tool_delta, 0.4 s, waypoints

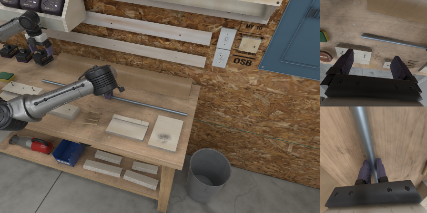R -264 862 896, -1 100 0, -27 0 -96, 17. L -628 654 1024, 0 100 0, 96 0 -27, 94. Base. Camera 882, 3 72 69, 100 -5 0

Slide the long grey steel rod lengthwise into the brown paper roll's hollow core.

R527499444500500505483 L500500500
